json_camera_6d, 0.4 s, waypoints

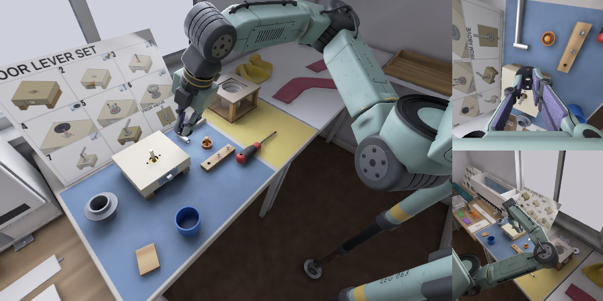R -108 -70 547, -33 52 78, 79 61 -8, 18. Base. Camera 504, 4 -67 -75
{"arm": {"position": [-0.108, -0.070, 0.547], "rotation": [0.518, -0.594, 0.616, 0.789, 0.610, -0.075], "gripper": 0.018}, "base": [0.000, 0.000, 0.000]}

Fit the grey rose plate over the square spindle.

{"arm": {"position": [-0.172, -0.030, 0.510], "rotation": [0.638, -0.551, 0.539, 0.766, 0.526, -0.369], "gripper": 0.000}, "base": [0.000, 0.000, 0.000]}
